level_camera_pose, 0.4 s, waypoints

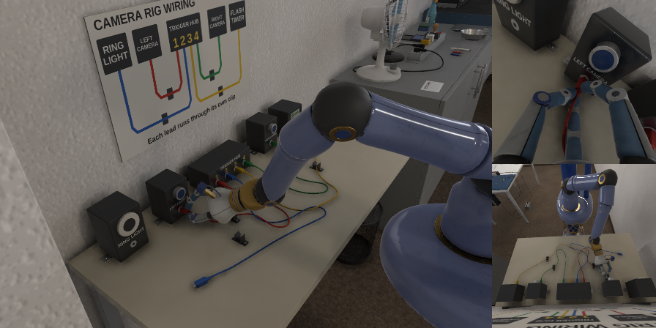R -176 647 773, -83 49 27, 35 8 93, 4, tips 0 -4 145, 18 11 147, -4 2 146. Base. Camera 1456, -2 54 84, 100 5 0
R456662443417549527535508593004t500500500i500500500m500500500 B500500500

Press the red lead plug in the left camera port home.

R455662443418550527535508593027t500522484i466480476m530483472
